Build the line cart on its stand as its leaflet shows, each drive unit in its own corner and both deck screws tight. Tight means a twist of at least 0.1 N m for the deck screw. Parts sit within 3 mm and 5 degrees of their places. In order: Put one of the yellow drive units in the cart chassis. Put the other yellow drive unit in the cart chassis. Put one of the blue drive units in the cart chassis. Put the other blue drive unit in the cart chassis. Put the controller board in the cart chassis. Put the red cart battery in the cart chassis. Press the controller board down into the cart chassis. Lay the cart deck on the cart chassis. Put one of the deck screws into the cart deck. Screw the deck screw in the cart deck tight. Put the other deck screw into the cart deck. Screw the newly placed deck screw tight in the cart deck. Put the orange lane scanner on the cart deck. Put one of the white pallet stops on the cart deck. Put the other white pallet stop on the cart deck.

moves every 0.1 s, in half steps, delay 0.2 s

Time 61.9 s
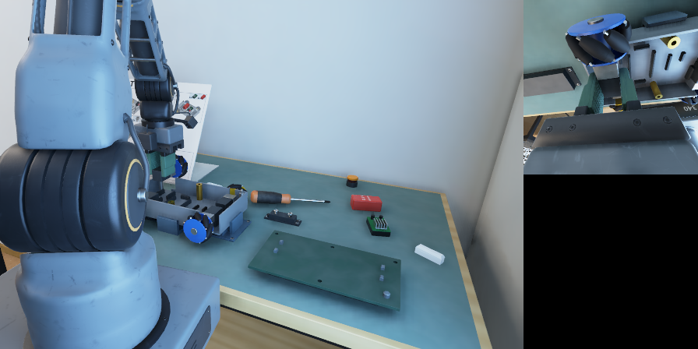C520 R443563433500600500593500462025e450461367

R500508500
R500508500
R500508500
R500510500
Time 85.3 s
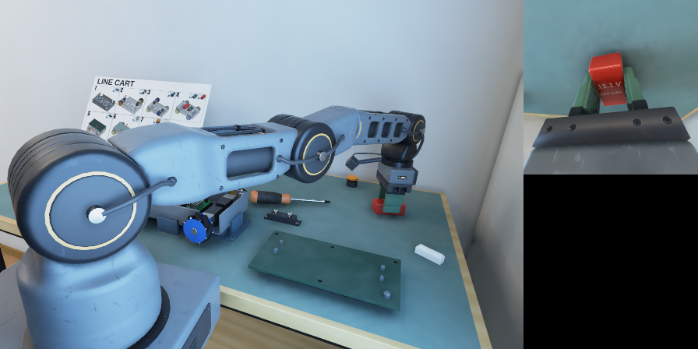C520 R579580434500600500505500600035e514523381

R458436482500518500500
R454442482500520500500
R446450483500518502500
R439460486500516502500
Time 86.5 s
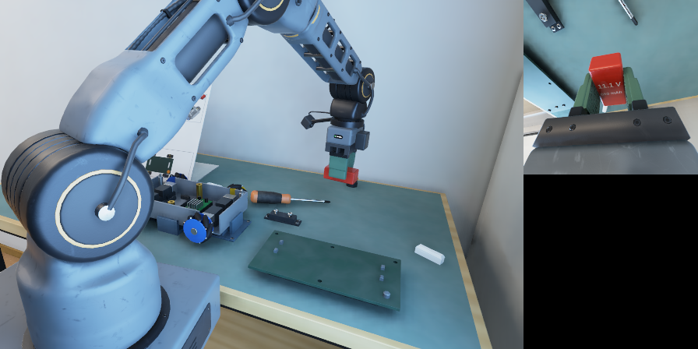C520 R542559428500600500558500582035e489472370

R424498494500534502500
R424500494500534500500
R422498496500532500500
R422498496500532502500
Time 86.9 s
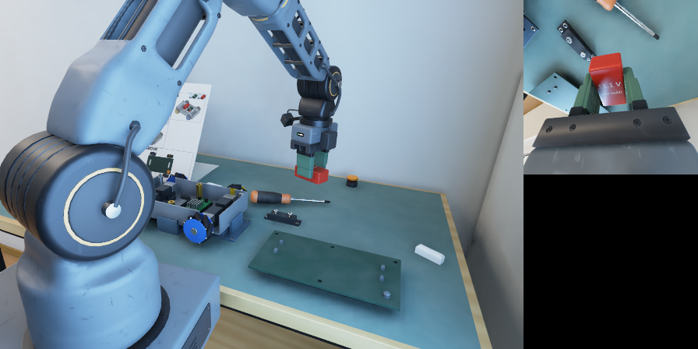C520 R525558426500600500577500564035e480465367

R424498494500532502500
R424498494500534500500
R424498494500534500500
R424498494500532502500
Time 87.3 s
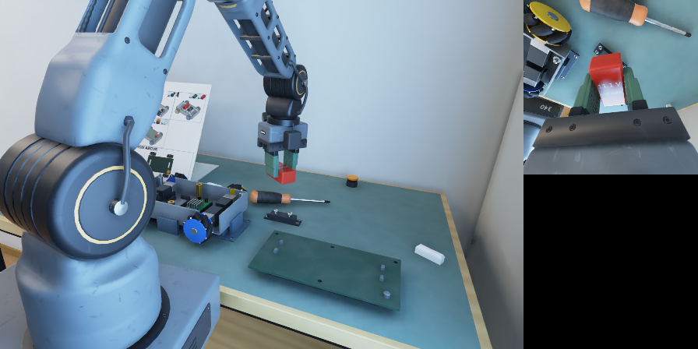C520 R507558425500600500590500543035e471461364

R424498494500532502500
R424498494500534500500
R424498494500534500500
R424498494500532502500
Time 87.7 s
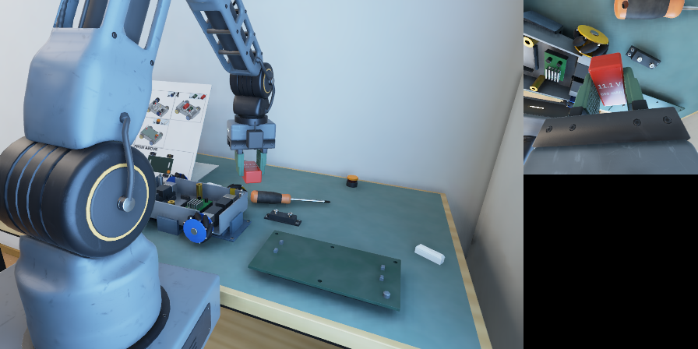C520 R490558424500600500598500518035e464458360

R424496494500532502500
R424496494500532502500
R422498496500532500500
R422500496500534500500
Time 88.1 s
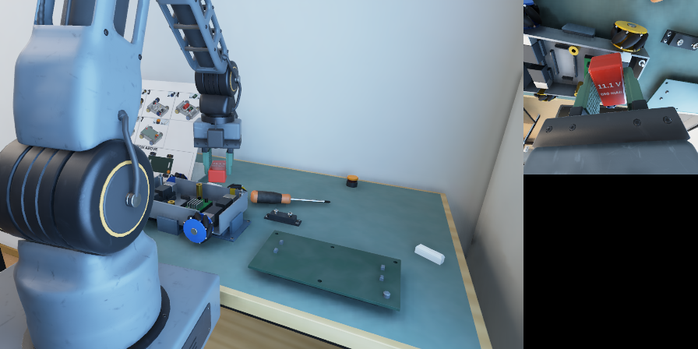C520 R473558423500600500600500493035e458456357

R426498496500534502500
R436500496500530502500
R460516497500518502500
R482528500
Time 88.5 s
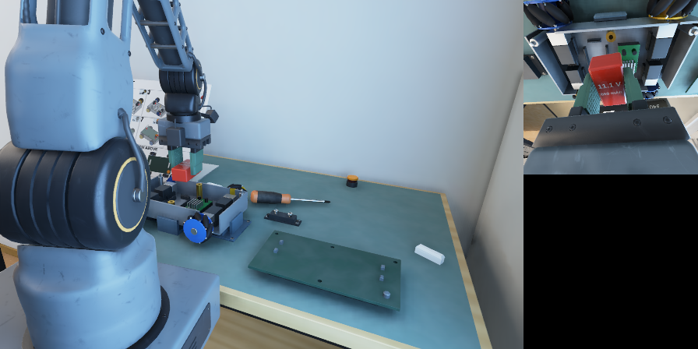C520 R456557422500600500595500468035e454455356

R496520501500502500500
hold
hold
hold
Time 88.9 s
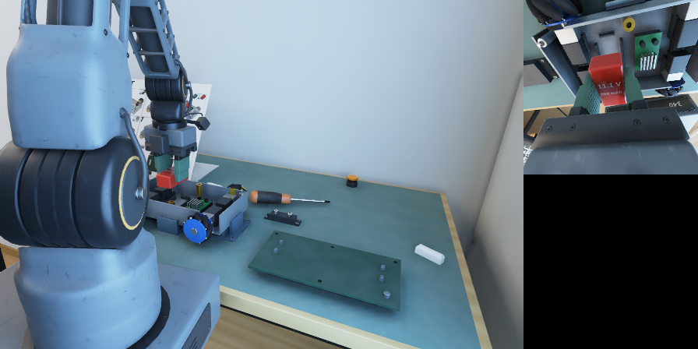C520 R452562422500600500593500462035e453456358

R502504500
R502512500
R502520500
R500524500
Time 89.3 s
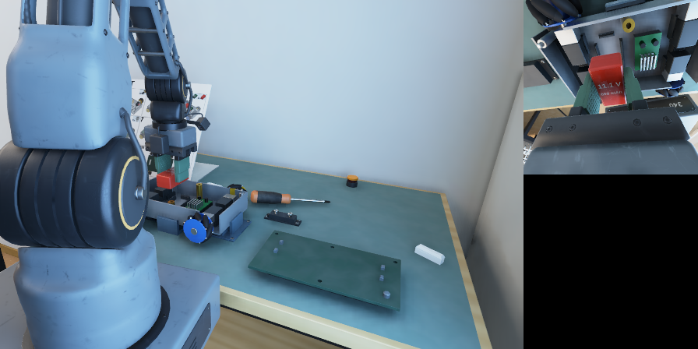C520 R453562422500600500593500462035e453456359

R500526500
R500526500
R502520500
R502514500
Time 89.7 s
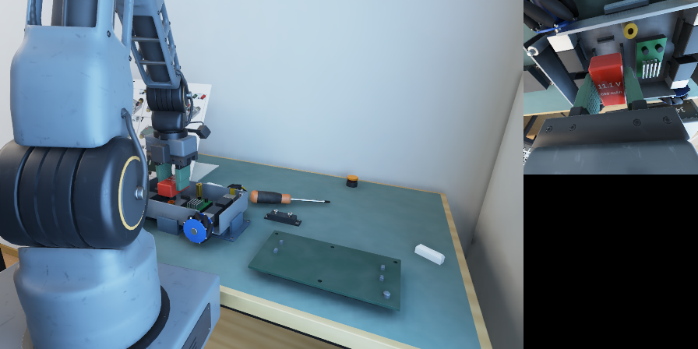C520 R453568422500600500593500462035e453458363

R500506500
hold
R500500500
hold
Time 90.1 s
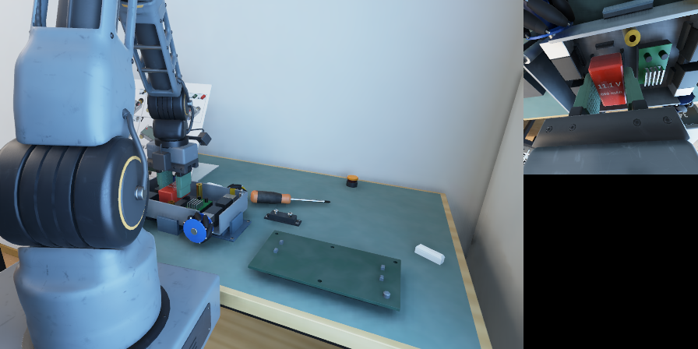C520 R453571422500600500593500462035e453459365

hold
R500504500
R500508500
R500510500
R500510498
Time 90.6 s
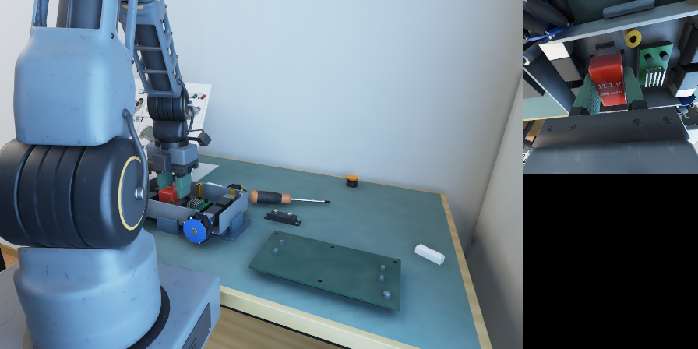C520 R453572422500600500593500462035e453459365

R500510498
R500510500
R500508502
R500510500
